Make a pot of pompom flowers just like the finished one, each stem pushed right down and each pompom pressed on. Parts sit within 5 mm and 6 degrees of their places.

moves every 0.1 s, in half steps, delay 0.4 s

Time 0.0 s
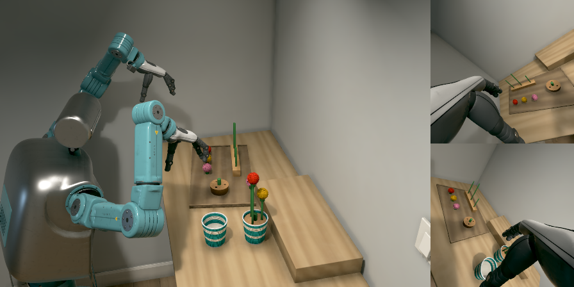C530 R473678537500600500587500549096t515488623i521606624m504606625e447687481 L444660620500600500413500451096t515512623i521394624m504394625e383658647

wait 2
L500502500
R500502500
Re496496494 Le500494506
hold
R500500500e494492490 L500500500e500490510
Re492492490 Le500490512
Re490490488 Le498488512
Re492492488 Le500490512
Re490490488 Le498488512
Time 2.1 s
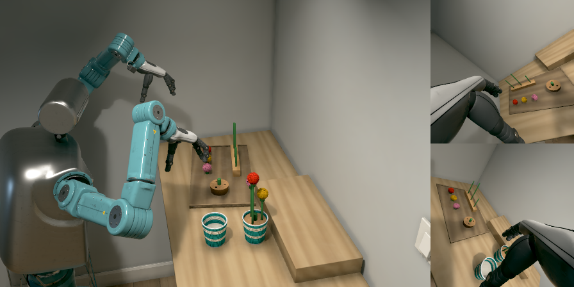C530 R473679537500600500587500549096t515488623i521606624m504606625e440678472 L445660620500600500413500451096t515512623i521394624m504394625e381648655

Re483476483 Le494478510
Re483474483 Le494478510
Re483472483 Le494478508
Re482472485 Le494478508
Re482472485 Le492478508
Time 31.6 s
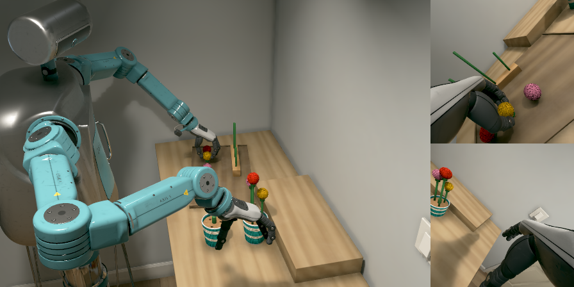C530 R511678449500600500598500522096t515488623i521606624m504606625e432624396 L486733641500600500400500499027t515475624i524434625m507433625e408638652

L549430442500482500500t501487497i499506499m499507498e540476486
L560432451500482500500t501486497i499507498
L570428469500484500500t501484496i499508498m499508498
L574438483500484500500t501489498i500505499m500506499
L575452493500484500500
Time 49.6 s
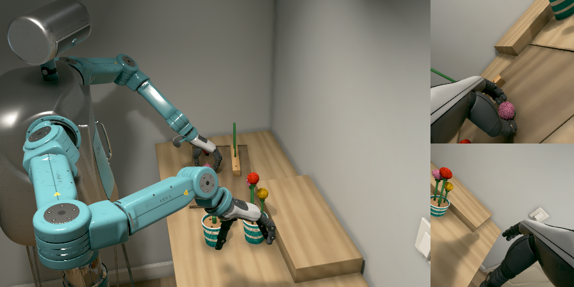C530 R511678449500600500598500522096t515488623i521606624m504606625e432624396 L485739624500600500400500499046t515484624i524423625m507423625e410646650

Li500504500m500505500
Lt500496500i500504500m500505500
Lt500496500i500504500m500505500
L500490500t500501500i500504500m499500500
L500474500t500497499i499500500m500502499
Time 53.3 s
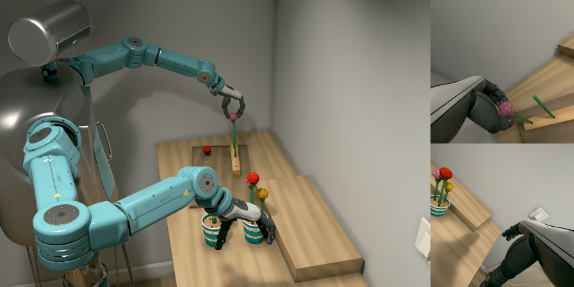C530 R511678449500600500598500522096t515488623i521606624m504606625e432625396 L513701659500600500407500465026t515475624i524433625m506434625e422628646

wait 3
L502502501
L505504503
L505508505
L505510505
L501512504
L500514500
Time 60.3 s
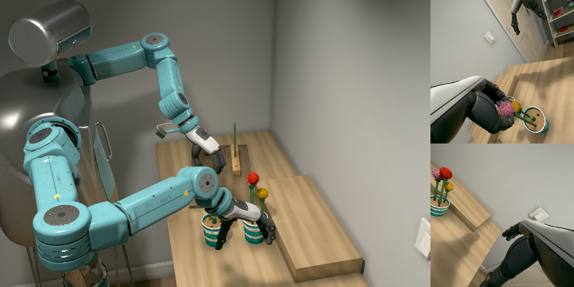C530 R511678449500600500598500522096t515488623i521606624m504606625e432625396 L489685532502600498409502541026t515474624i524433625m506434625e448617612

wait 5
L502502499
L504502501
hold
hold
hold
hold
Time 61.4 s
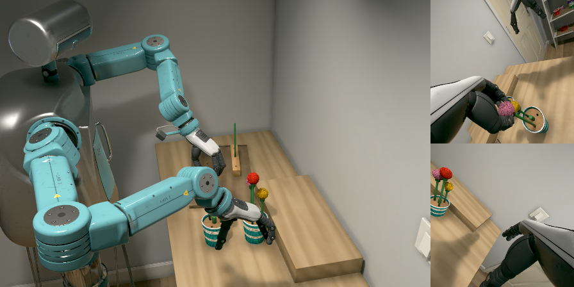C530 R511678449500600500598500522096t515488623i521606624m504606625e432625396 L490686532502600498409502541026t515474624i524433625m506434625e448618611

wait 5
L502502499
L502504499
L502506499t500487497i499507498m500507497
L502506501
L501506502
L501506502
L500506500
L500504500
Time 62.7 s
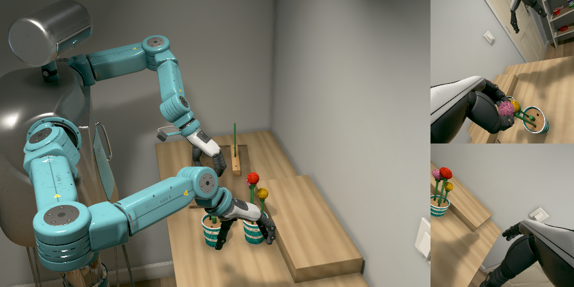C530 R511678449500600500598500522096t515488623i521606624m504606625e432625396 L490687532502600498409502541026t515474624i524433625m506434625e449618611

L500502500
hold
hold
hold
hold
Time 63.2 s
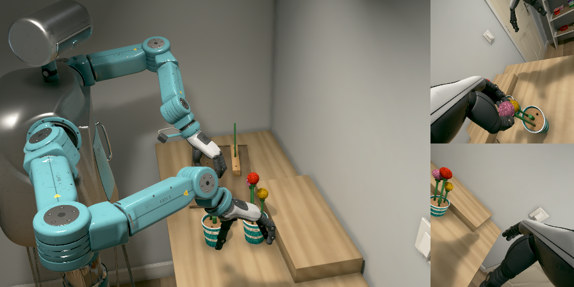C530 R511678449500600500598500522096t515488623i521606624m504606625e432625396 L490688532502600498409502541026t515475624i524433625m506435625e449619611

hold
L500514500e501502496
L498528501
L498532501499500498500
L496530501
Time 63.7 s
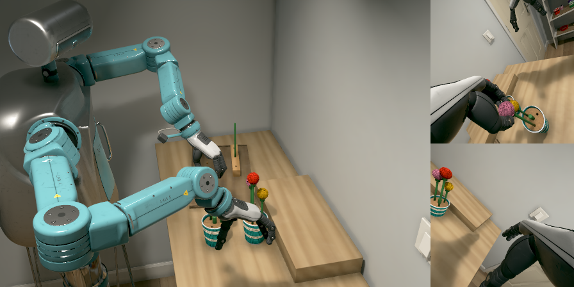C530 R511678449500600500598500522096t515488623i521606624m504606625e432625396 L490688532502600498409502541026t515475624i524433625m506435625e449619611

L498516501
hold
L500504500
L500504500
hold
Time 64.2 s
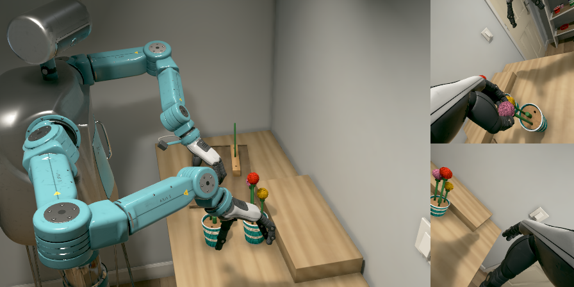C530 R511678449500600500598500522096t515488623i521606624m504606625e433624396 L490694532503600498409503541026t515475624i524433625m506435625e449623611

hold
Lt500493499i500503499m500503499
Lt500499500i500501500m500501500
Lt500501500i500499500m500499500
Lt500501500i500498500m500498500
Lt500502500i500497500m500497500
Lt500503500i500497500m500497500
Lt500508500i500492500m500490500
Lt500506500
Lt500505500
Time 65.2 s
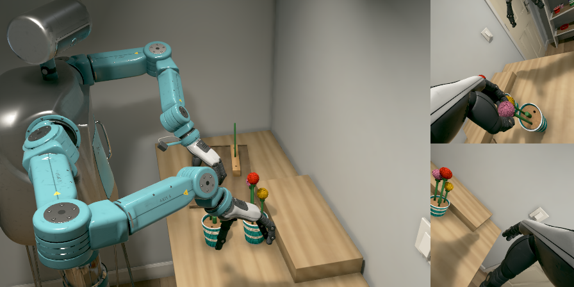C530 R511678449500600500598500522096t515488623i521606624m504606625e433624396 L490695532503600498409503541029t515476624i524432625m506433625e449623611

hold
hold
Li500499500
hold
hold
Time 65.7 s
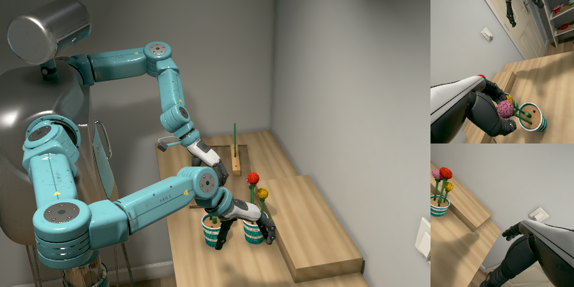C530 R511678449500600500598500522096t515488623i521606624m504606625e433624396 L490695532503600498409503541045t515483624i524423625m506423625e449623611

L500480500
L500460500
L501448510
L500448525e487458522
L499472558502494501500e477470545
L497500590502488501500e464492569
L495522607501488502500e455508580
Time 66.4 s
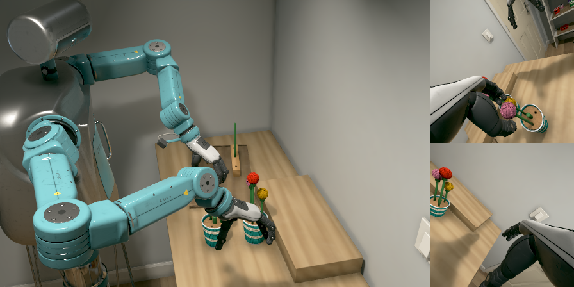C530 R511678449500600500598500522096t515488623i521606624m504606625e432624396 L490689532503600498409503541047t515484624i524423625m506423625e448619612

L493530609500490500500e450514577
L493536609500490500500e446518572
L493540609501488502500e443518567
L497540608501488502500
L499540608501490502500
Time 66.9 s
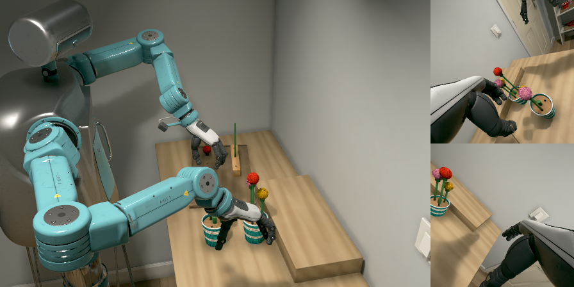C530 R511678449500600500597500522096t515488623i521606624m504606625e432624396 L489687552502600498406503535047t515484624i524423625m506423625e439617629

L497540608501490502500
L499536608502488499500
L497536608502488499500e447508535
L497538608501490502500
L497536606501490502500
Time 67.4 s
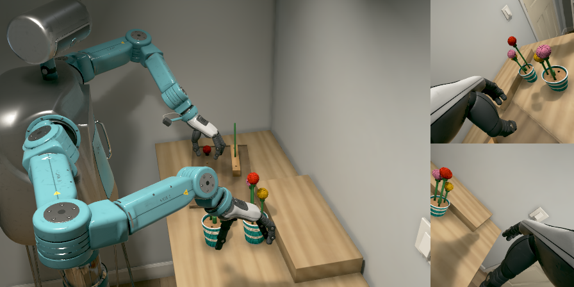C530 R511678449500600500598500522096t515488623i521606624m504606625e432624396 L488697581501600499403502525047t515484624i524423625m506423625e423622645

L494538605500490500500
L492536605502488499500
L491538608502488499500
L493538607500490500500e468522512
L495538607501490502500e475524509
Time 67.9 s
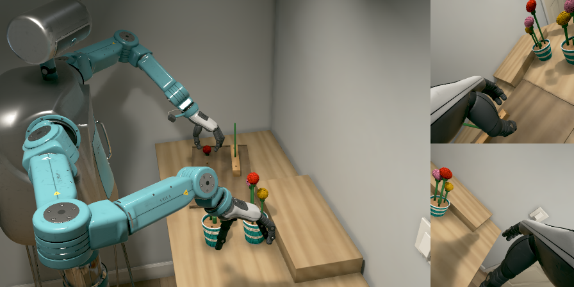C530 R511678449500600500598500522096t515488623i521606624m504606625e432624396 L488707610501600499401501516047t515484624i524423625m506423625e410625653

L495538607501488502500e485522504
L496536604502488499500e492518502
L496544594502490499500e499526498
L495548578500492500500e505536495
L499544552
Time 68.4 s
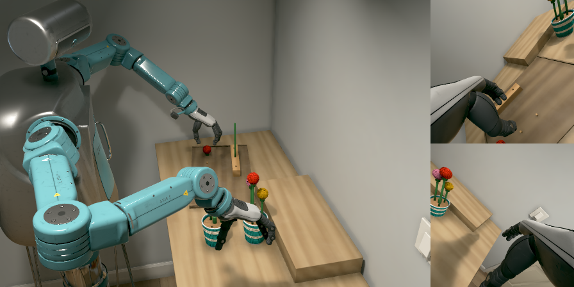C530 R511678449500600500598500522096t515488623i521606624m504606625e432624396 L486717638500600500400500506047t515484624i524423625m506423625e403630655

L499538527502498499500
L501522510
hold
hold
hold
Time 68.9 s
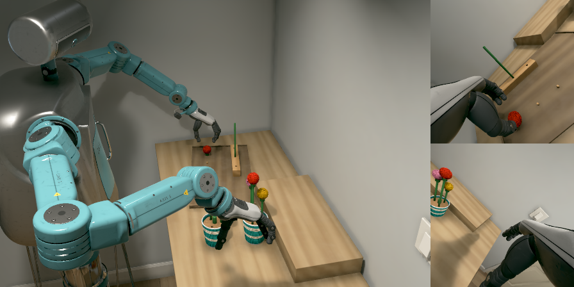C530 R511678449500600500598500522096t515488623i521606624m504606625e432624396 L485728658500600499400500499047t515484624i524423625m506423625e404638654

hold
L501520502
L499538504
L499542502
L501534502
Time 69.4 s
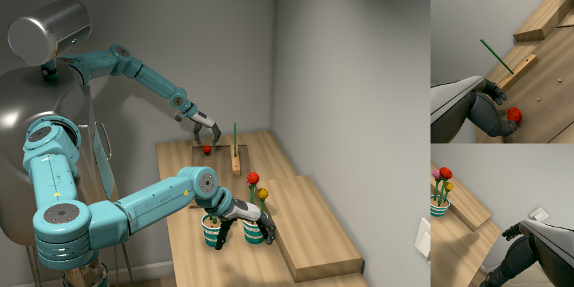C530 R511678449500600500598500522096t515488623i521606624m504606625e432624396 L485730659500600500400500499047t515484624i524423625m506423625e404638654

L500520500
L500508500
hold
hold
hold
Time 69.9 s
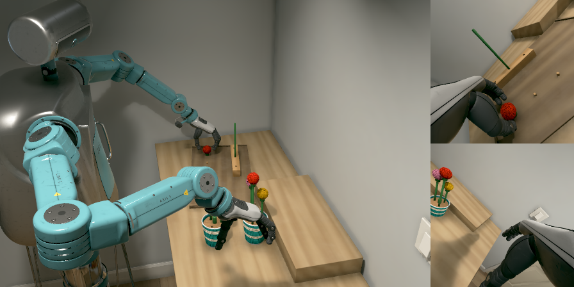C530 R511678449500600500598500522096t515488623i521606624m504606625e432624396 L485738659500600500400500499047t515484624i524423625m506423625e406645652

Lt500495500i500504500m500505500
hold
hold
Lt500496500i500504501m500505500
Lt500496500
Li500504500m500505500
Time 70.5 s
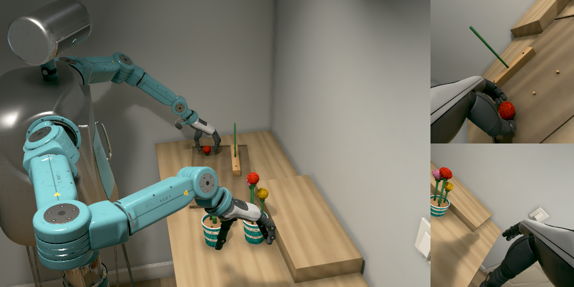C530 R511678449500600500598500522096t515488623i521606624m504606625e432624396 L485739659500600500400500499041t515481624i524425625m506426625e406645651

Lt500496500i500506500m500505500
Lt500496500i500506500m500505500
Lt500501500m501500500
Lt500497499i499501499m500501499
Lt501490498i499503499m500503499
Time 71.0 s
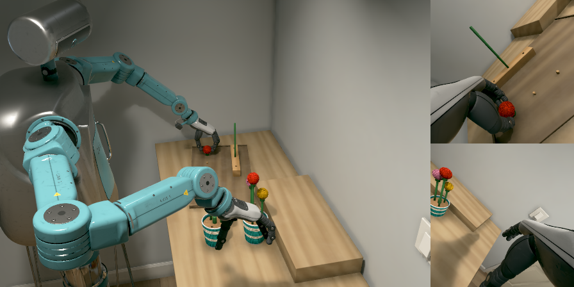C530 R511678449500600500598500522096t515488623i521606624m504606625e432624396 L485739659500600500400500499030t515477624i524431625m506432625e406645652

Lt502484496i499505498m500506498
L500492500t501489498i500504499m500504499
L502474499t501489498i499506499m500506498
L504452499
L505432495e489450515
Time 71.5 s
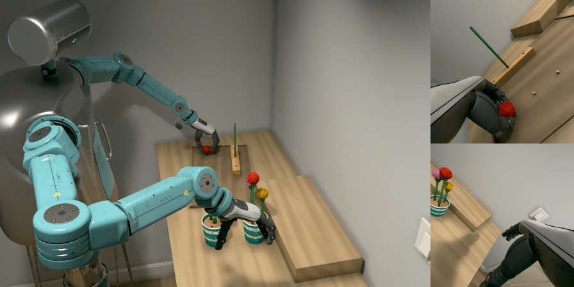C530 R511678449500600500598500522096t515488623i521606624m504606625e432624396 L485739659500600500400500499027t515475624i524432625m506434625e406645652

L512418491t500489497e489446513
L523408486t500488497e492452510
L534408479t500487497i499507498e500460506
L544410472m500506498e512464499
L553414467e527468493
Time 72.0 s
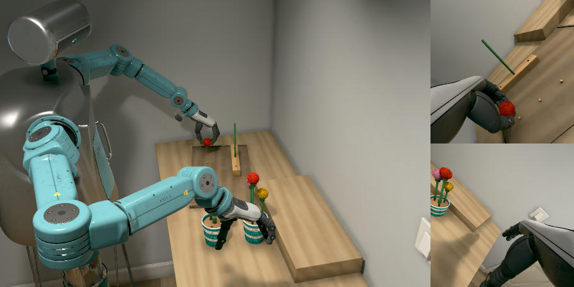C530 R511678449500600500598500522096t515488623i521606624m504606625e432624396 L486725658501600501400501499027t515475624i524432626m506434625e404635654

L561416463t501486497e536468487
L562422461m499507498e541474483
L565420462e546470478
L559432464i499508498
L557440464t501485496
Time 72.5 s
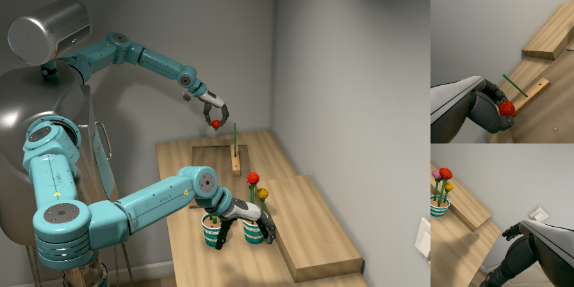C530 R511679449500600500598500522096t515488623i521606624m504606625e432625396 L498702651500600500400500499026t515474624i524433625m507434625e408626654

L546466469
L534492479
L518508489
L507506496
hold
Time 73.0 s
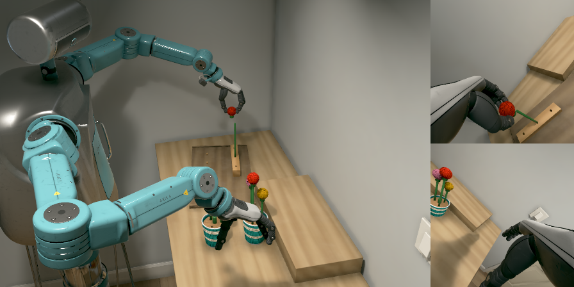C530 R511678449500600500598500522096t515488623i521606624m504606625e433624396 L513685641500600500400500499026t515474624i523433625m506435625e419620647

hold
hold
hold
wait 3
L499500502
hold
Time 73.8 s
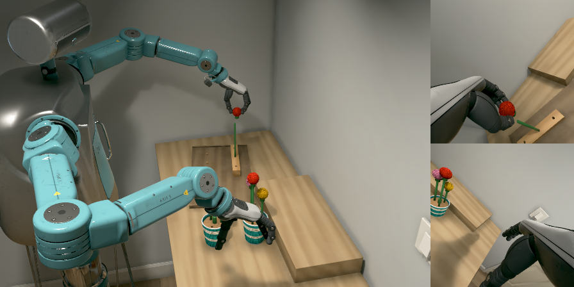C530 R511678449500600500598500522096t515488623i521606624m504606625e433624396 L516686640500600500400500499026t515474624i523433625m506435625e422621646

L500500500
hold
L500502500
L493512506
L487522512t500486496
L487526512
L494522508
L499514502
hold
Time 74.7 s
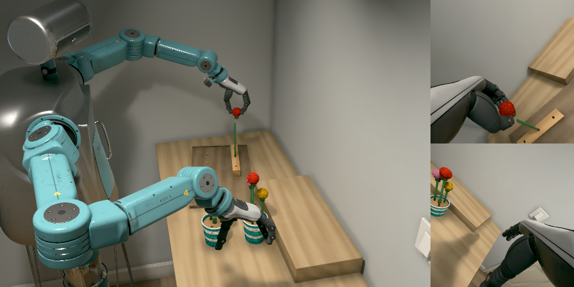C530 R511678449500600500598500522096t515488623i521606624m504606625e432624396 L515688641500600500400500499026t515474624i523433625m506435625e421622647

hold
hold
hold
hold
hold
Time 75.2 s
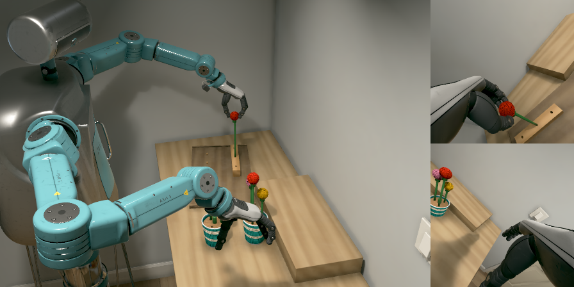C530 R511678449500600500598500522096t515488623i521606624m504606625e433624396 L513692642500600500400500499026t514474624i524433625m506435625e420623647

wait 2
L502502499
L504504501
L505508503
L505510505
L503514503
L500516500
L499514498
L498512499
L498510499
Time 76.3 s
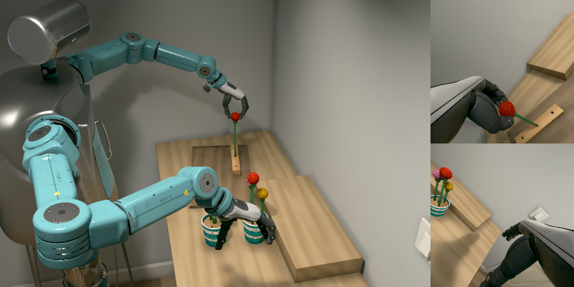C530 R511678449500600500598500522096t515488623i521606624m504606625e433624396 L515693643500600500400500499026t514474624i524433625m506435625e421625646

hold
hold
L498504501
L498496501
L498488501
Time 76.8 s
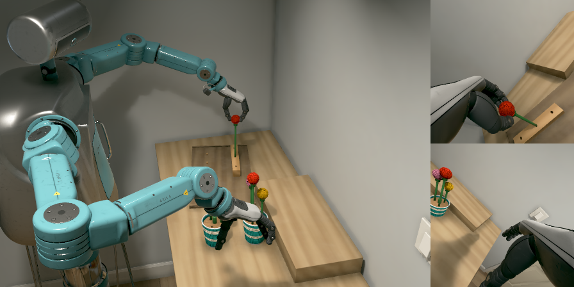C530 R511678449500600500598500522096t515488623i521606624m504606625e432624396 L514696642501600500400501499026t514474624i523433625m506435625e422626646

L498476501e499482502
L498466501
L499458502
L501454502
L500458500
L502468499
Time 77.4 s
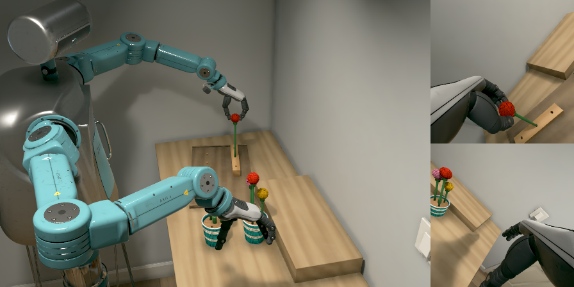C530 R511678449500600500598500522096t515488623i521606624m504606625e432624396 L514692642500600500400500499026t514474624i524433625m506435625e421623647

L502482499
hold
hold
hold
L496480491
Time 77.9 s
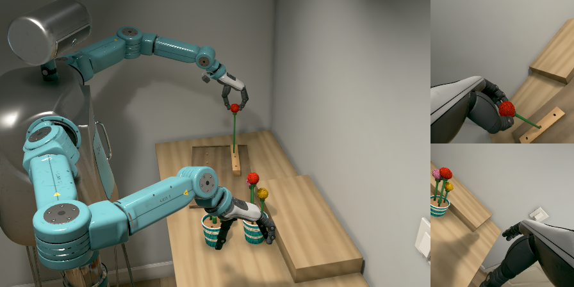C530 R511678449500600500598500522096t515488623i521606624m504606625e432624396 L514682643500600500400500499026t514474624i524433625m506435625e419619647

L491460475
L484456448500506500500e486470504
L474468424500512500500e485468504
L470478409500514500500
L468484401498514501500
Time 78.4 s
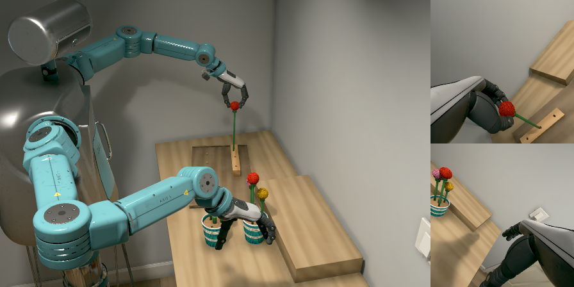C530 R511678449500600500598500522096t515488623i521606624m504606625e432624396 L513678640500600500400500499026t514474624i524433625m506435625e418617648

L467490397498514501500
L467490397498514501500
L466490395500514500500
L466490393500514500500e517480485
L466492395498512501500e524480479
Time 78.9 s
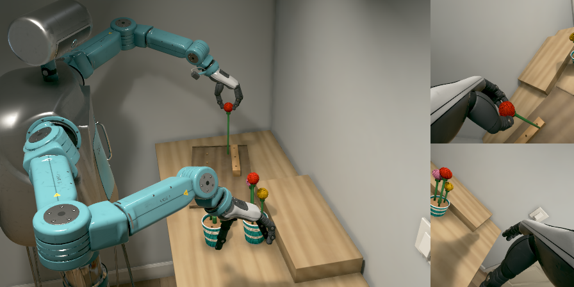C530 R511678449500600500598500522096t515488623i521606624m504606625e432624396 L506672617501600500401501510026t514474624i524433625m506435625e416611648

L467492397498512501500e527482476
L467494399500514500500e530486473
L467490399499514498500e534484471
L467490399498514501500e536484466
L470492400498514501500e541484458
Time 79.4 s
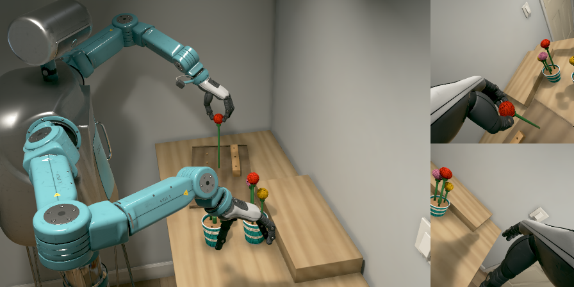C530 R511679449500600500598500522096t515488623i521606624m504606625e432625396 L496670589501600500402501522025t514474624i524433625m506435625e420607644

L469494398498512501500
L467490397500512500500
L465490398500514500500t501486497m501507497
L467492399499514498500e542484437
L472492400498514499500e540484432
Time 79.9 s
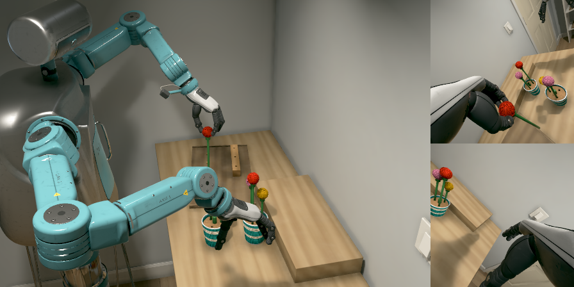C530 R511678449500600500598500522096t515488623i521606624m504606625e432624396 L488668562502600499406502534025t514474624i524433625m506435625e431603634

L480490400498516501500e537488428
L504492404500512500500
L531496413500508500500
L555506442
L563520473498502499500
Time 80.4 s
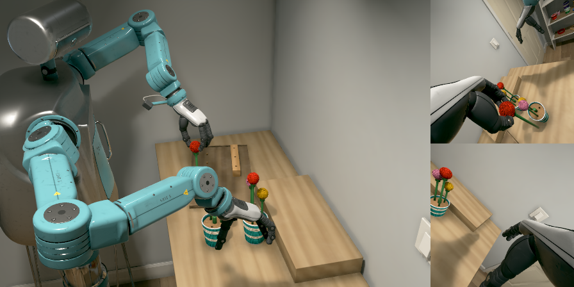C530 R511678449500600500598500522096t515488623i521606624m504606625e433624396 L480665535502600499411502546025t514474624i524433625m507435625e441599617

L546530494
L523532500
L506520500e503506495
hold
hold
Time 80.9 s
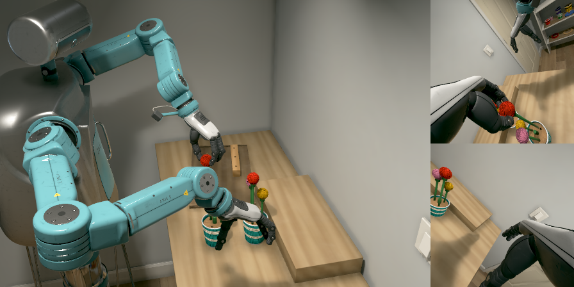C530 R511678449500600500598500522096t515488623i521606624m504606625e432624396 L491668522502600499413502549025t514474624i524433625m507435625e448604603

hold
hold
hold
hold
hold
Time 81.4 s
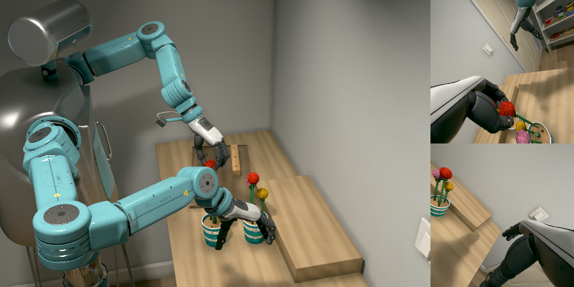C530 R511678449500600500598500522096t515488623i521606624m504606625e432624396 L492671522502600498413503549025t514474624i524433625m507435625e449605603

hold
L499514504501500502500
L496528507499500504500
L495532505
L497526503
L498514501
hold
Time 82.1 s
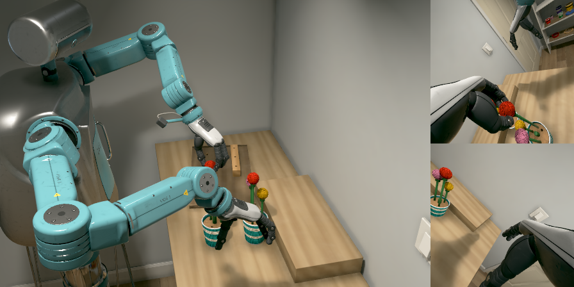C530 R511678449500600500598500522096t515488623i521606624m504606625e432624396 L492673523501600498413502549025t514474624i524433625m507435625e449606603

Lt502486497
hold
hold
L500500500
hold
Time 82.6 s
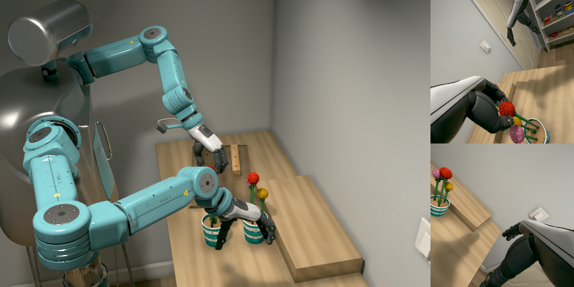C530 R511678449500600500598500522096t515488623i521606624m504606625e432624396 L491677523501600498413501549025t514474624i524433625m507435625e449609604

hold
hold
L508496492
L517494485
L513496488
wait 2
L500500500
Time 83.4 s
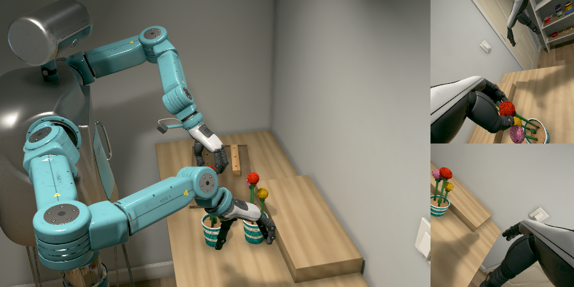C530 R511678449500600500598500522096t515488623i521606624m504606625e432624396 L492676522501600498413501549025t515474624i524433625m507435625e450609602

hold
hold
hold
hold
hold
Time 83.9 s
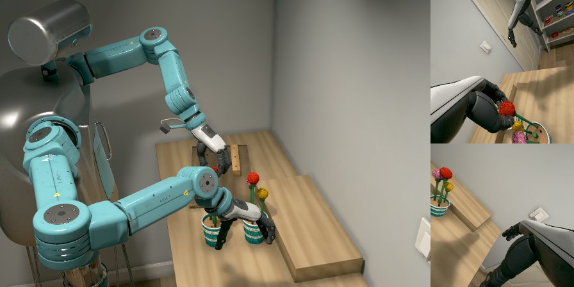C530 R511678449500600500598500522096t515488623i521606624m504606625e432624396 L494676521501600498413502549025t515474624i524433625m507435625e450609601

L487500507
L478500512
L484502510
L497504505
L502506501
L502506499
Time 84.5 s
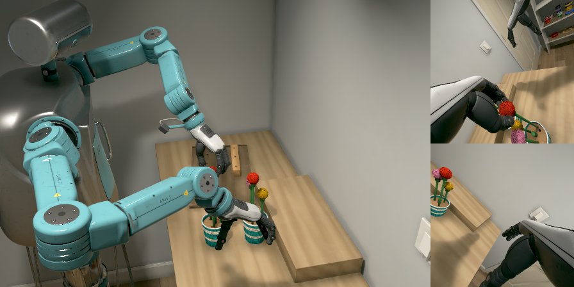C530 R511678449500600500598500522096t515488623i521606624m504606625e432624396 L491676522501600498413502549025t515474624i524433625m507435625e450608603

L502506499
L502508499
L502508499
L502506499
L500506500
